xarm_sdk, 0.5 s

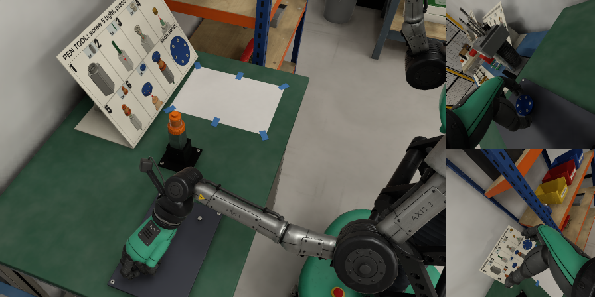R 507 -31 447, 61 74 -29, 70 -67 -24, 96, tips 15 -12 123, 21 106 124, 4 106 125, -13 107 122, -28 104 102. L 445 582 36, 0 -1 -100, -18 -98 1, 55, tips 15 -13 124, 23 -83 125, 7 -84 125, -10 -40 66, -21 -39 59. Base. Camera 108 764 841, 38 -50 -78, -79 -61 0
right.set_servo_cartesian([507.3, -30.9, 447.4, -139.8, -67.7, 8.3])
right.set_gripper_position(850)
right.move_thumb(15.0, -12.0, 123.1)
right.move_index(21.1, 105.6, 124.2)
right.move_middle(4.0, 106.2, 125.3)
right.move_ring(-12.5, 106.7, 121.6)
right.move_little(-28.1, 104.4, 102.2)
left.set_servo_cartesian([445.2, 581.6, 35.6, 179.6, -0.2, -10.1])
left.set_gripper_position(488)
left.move_thumb(15.5, -13.4, 124.2)
left.move_index(23.5, -82.5, 125.2)
left.move_middle(6.6, -84.4, 125.0)
left.move_ring(-10.1, -39.9, 65.8)
left.move_little(-21.4, -39.2, 59.1)
base.move(0.0, 0.0, 0.0)

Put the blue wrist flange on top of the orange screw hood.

right.set_servo_cartesian([507.3, -31.0, 447.5, -139.8, -67.7, 8.3])
right.move_thumb(14.9, -11.9, 123.1)
left.set_servo_cartesian([445.1, 582.1, 27.2, 179.7, -0.3, -10.1])
left.set_gripper_position(447)
left.move_thumb(15.4, -14.7, 124.4)
left.move_index(23.4, -79.0, 125.2)
left.move_middle(6.6, -79.5, 124.8)
left.move_ring(-10.1, -39.5, 66.3)
left.move_little(-21.2, -39.3, 60.1)
base.move(-0.2, -0.1, 0.0)
